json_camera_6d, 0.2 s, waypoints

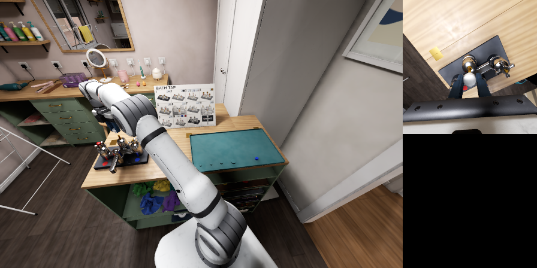R -462 -25 734, 1 74 67, 96 19 -22, 26. Base. Head -31 43. Camera 657, 0 -74 -68
{"arm": {"position": [-0.462, -0.025, 0.734], "rotation": [0.288, -0.649, 0.704, 0.958, 0.185, -0.221], "gripper": 0.026}, "base": [0.000, 0.000, 0.000], "head": [-0.539, 0.745]}

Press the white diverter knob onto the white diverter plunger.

{"arm": {"position": [-0.463, -0.021, 0.737], "rotation": [0.288, -0.649, 0.704, 0.958, 0.185, -0.221], "gripper": 0.016}, "base": [0.000, 0.000, 0.000], "head": [-0.537, 0.745]}
